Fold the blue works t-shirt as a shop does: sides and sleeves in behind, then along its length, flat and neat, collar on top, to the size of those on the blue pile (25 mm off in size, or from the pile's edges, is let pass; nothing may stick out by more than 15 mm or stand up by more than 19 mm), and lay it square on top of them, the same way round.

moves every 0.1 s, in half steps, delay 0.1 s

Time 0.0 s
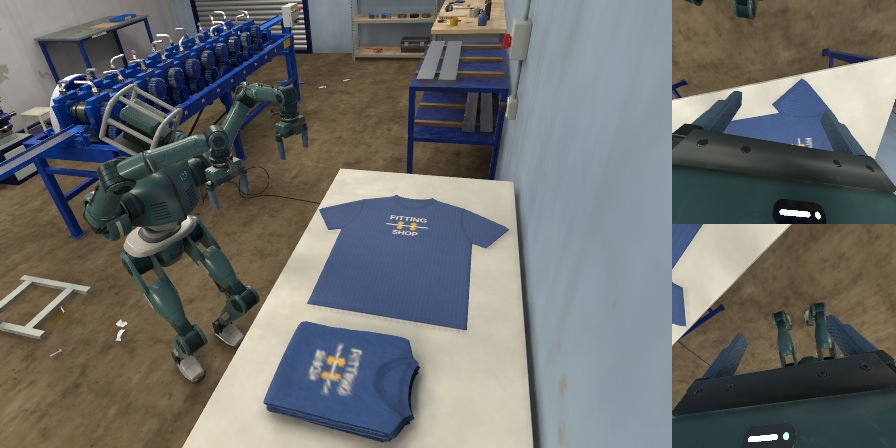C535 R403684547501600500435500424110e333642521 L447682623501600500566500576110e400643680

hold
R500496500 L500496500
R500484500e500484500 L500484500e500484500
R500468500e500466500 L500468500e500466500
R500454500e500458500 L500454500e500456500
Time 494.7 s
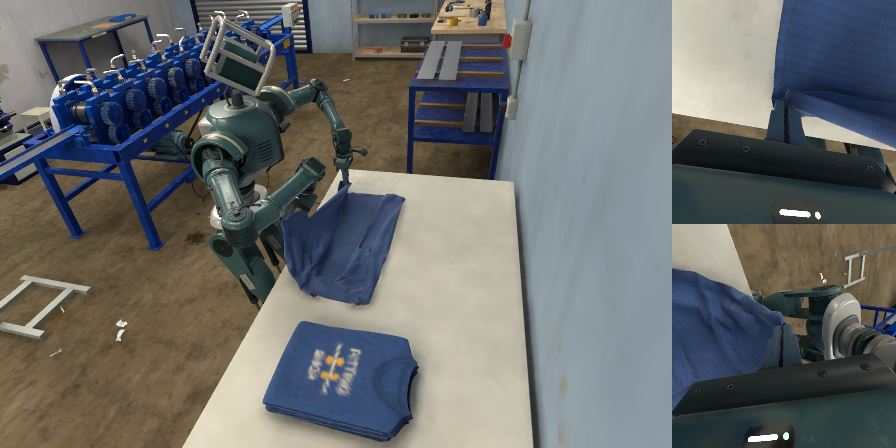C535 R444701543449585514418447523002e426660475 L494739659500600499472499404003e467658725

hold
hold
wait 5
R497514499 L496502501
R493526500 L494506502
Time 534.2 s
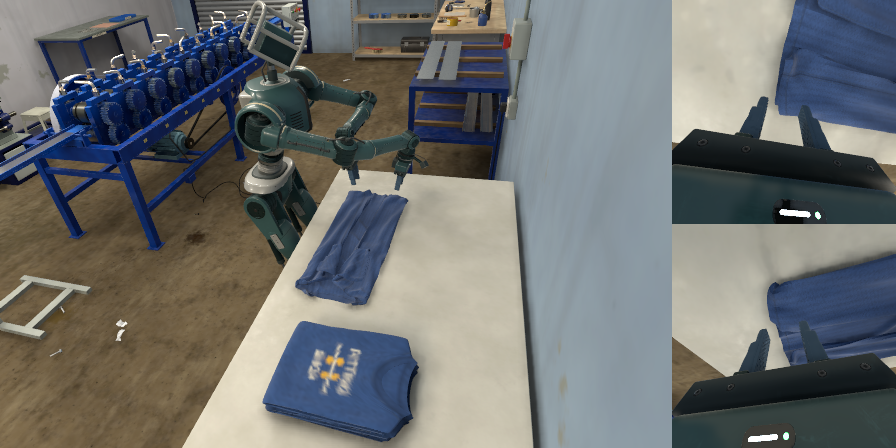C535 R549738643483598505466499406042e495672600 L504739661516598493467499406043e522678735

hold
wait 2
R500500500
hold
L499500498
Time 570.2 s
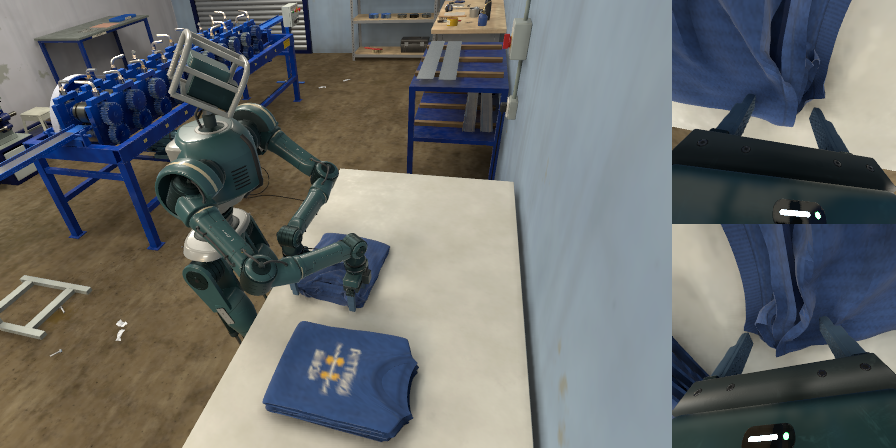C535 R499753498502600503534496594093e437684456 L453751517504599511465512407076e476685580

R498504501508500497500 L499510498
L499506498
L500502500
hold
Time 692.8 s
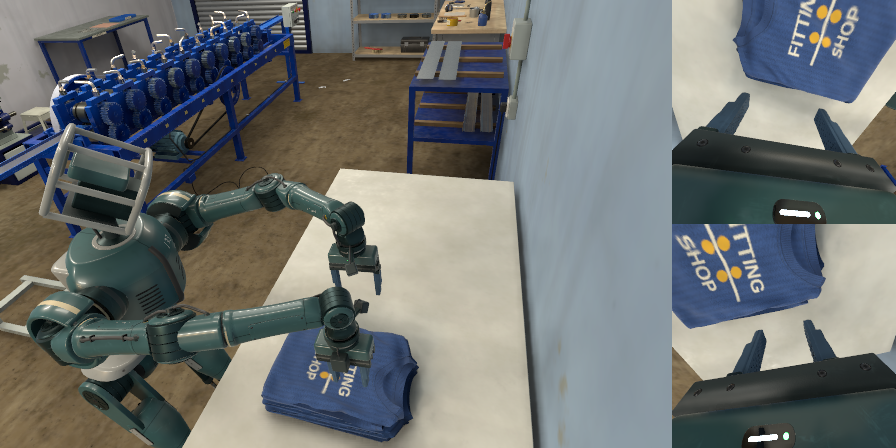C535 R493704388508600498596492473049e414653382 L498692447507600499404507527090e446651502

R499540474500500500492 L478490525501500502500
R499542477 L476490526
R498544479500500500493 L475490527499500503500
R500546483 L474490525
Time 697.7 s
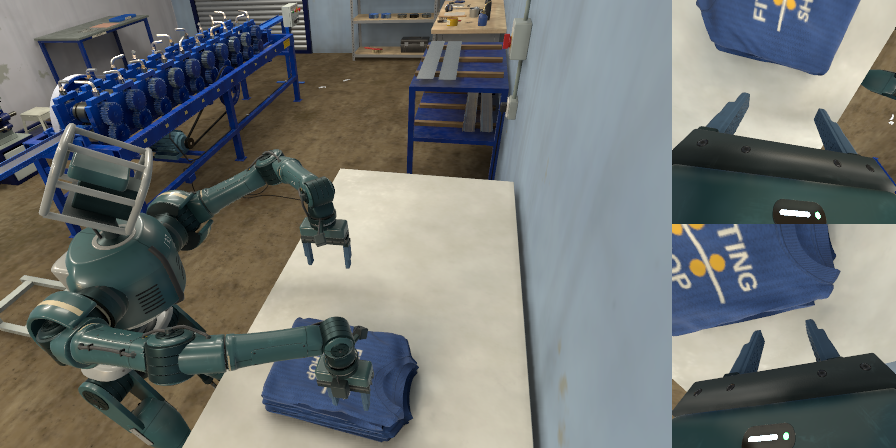C535 R492718386509600498596491473063e413659375 L481685464504600499404504527090e444646529

R490454524499500503511
R489456527
R491460530501500502510
R491464530501500502500
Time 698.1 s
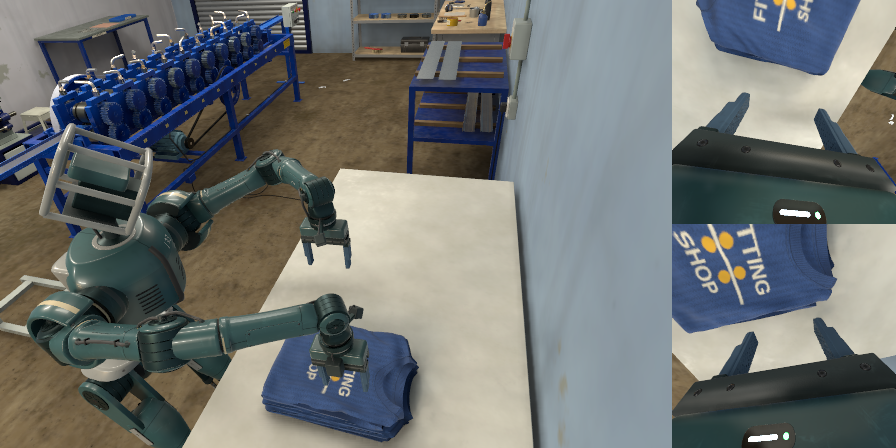C535 R490708391508600498596492473082e412652377 L481685464504600499404504527090e444647529

R490466531501500502508
R490470531499500503500
R491474530499500503505
R495478528501500502500
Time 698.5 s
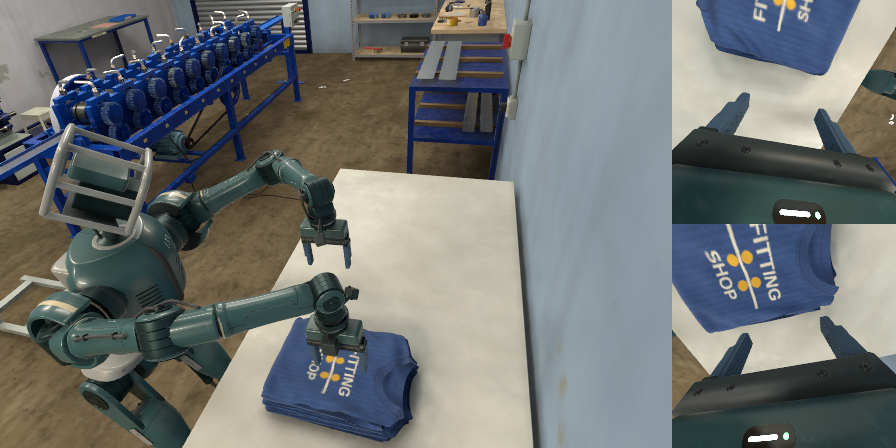C535 R488701398507600498596493473099e411648380 L481685464504600499404504527090e444647529

R493482522501500502500
R496490512
hold
hold
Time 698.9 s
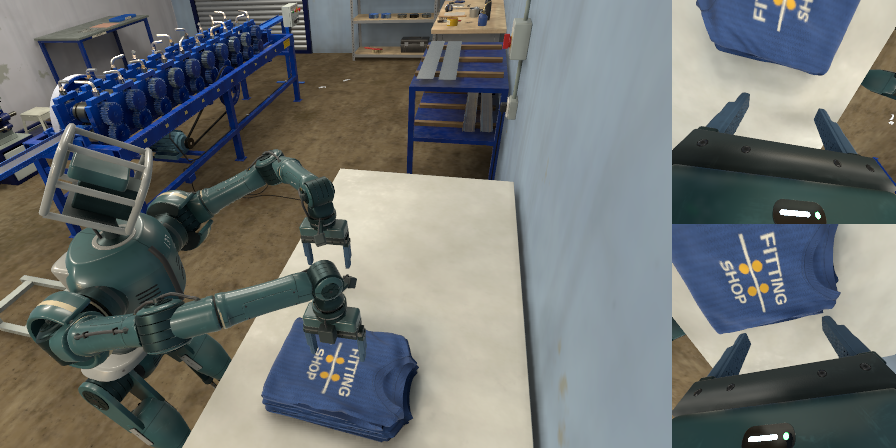C535 R487697402506600498596494473100e411646382 L481685464504600499404504527090e444647529

hold
R484494501 L493496505e495492506
R466488504501500502503 L485494510500500500503e493490514
R455480504 L480492514
R450478505 L477492516501500502504
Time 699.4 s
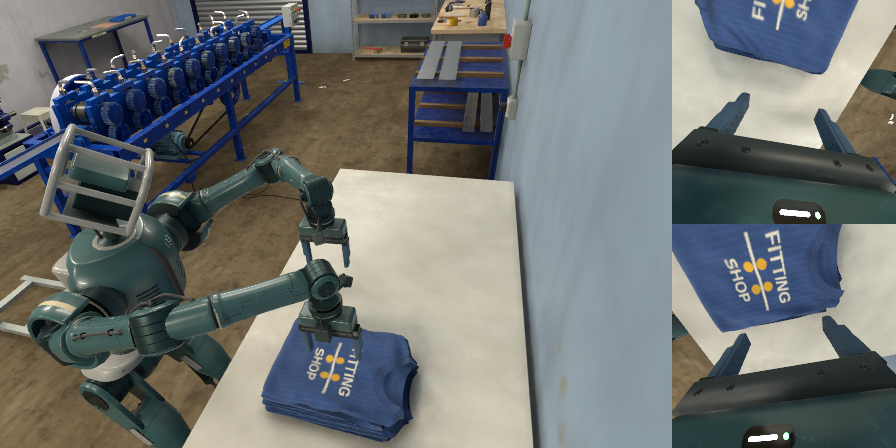C535 R483696403505600499596495473103e409643379 L480685465504600499404504527093e443645530

R445476504501500502500 L475492517
R438476506 L472490516501500502503
R434474506499500503500 L469488519
R434472506501500504504 L469490519499500503503
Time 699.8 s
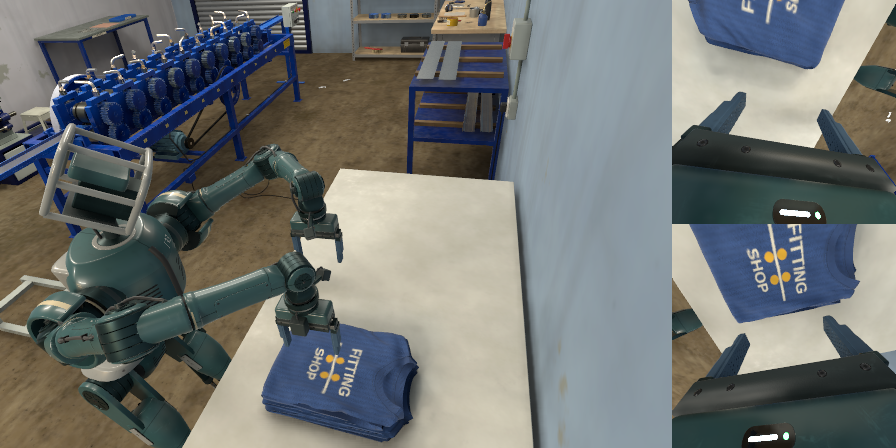C535 R471691404505600499596495473103e401636370 L474683469503600500404503527100e442645535

R434472506e457468476 L470490520
R434472506501500504505 L470490520501500502503
R434472506 L469488519
R437474507 L471490517
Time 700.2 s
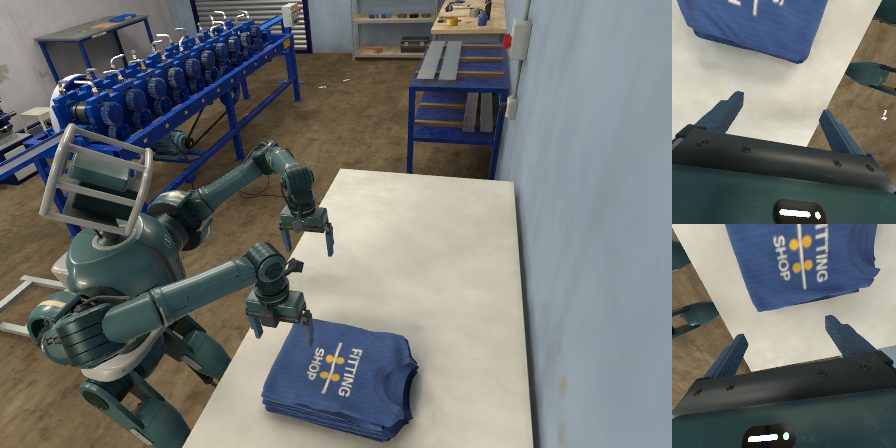C535 R457685405503600500596497473108e392630364 L467681473502600500404502527106e440644541

R443478505 L475492517499500503500
R447480504501498504500 L477492516499500503504
R455480504 L479492512
R463484503 L482494510501500502500
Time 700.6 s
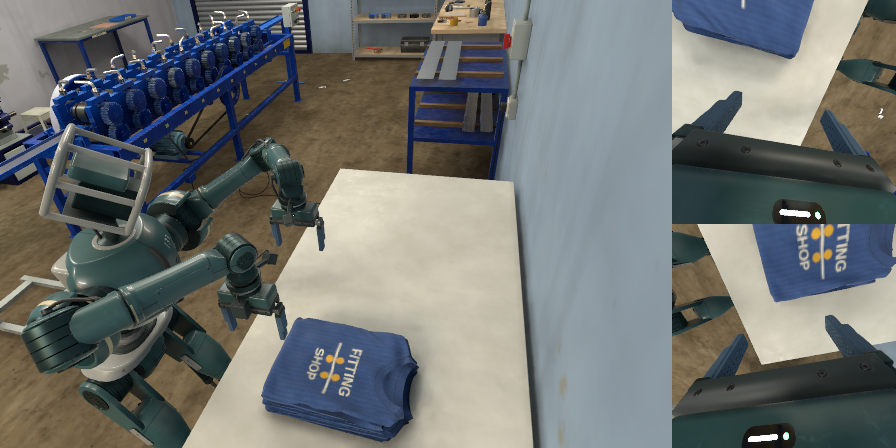C535 R444680406501600500596499473108e384626360 L462679477501600500404501527110e437644545

R479492502 L490498507
hold
hold
hold
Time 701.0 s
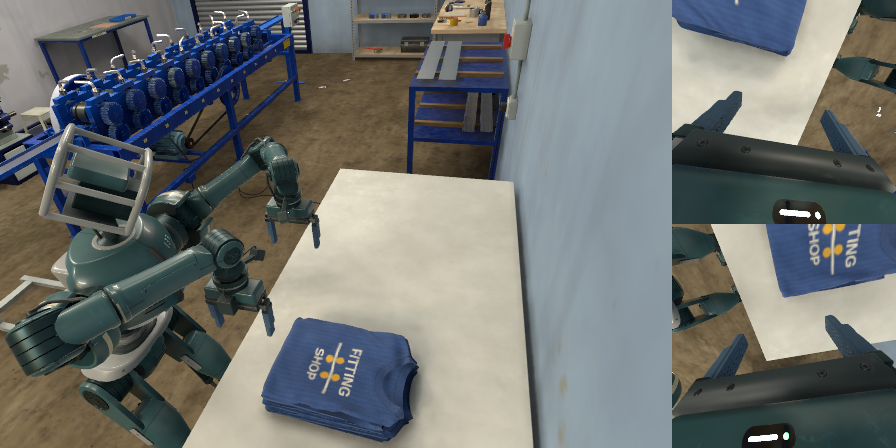C535 R439678407501600500596499474108e380625358 L459678479500600500404500527110e437644547

hold
hold
hold
hold
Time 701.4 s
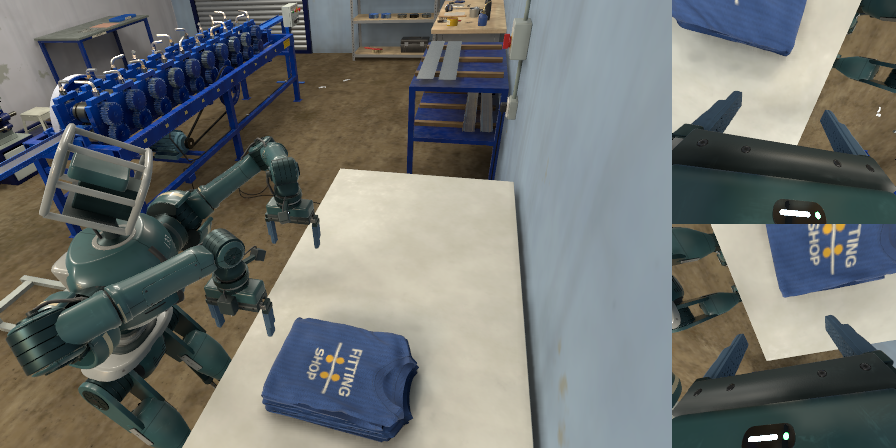C535 R439678407501600500596499474108e381625358 L459678479500600500404500527110e437644547

hold
hold
hold
hold
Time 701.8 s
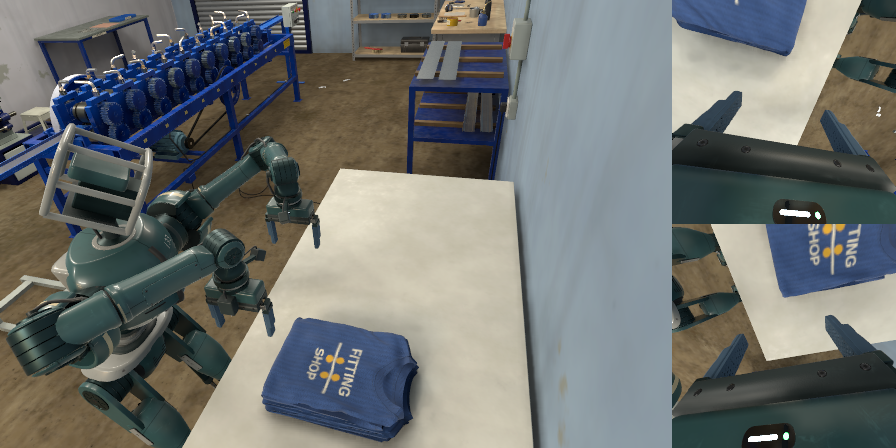C535 R439678407501600500596499474108e381625358 L459678479500600500404500527110e437644547

done
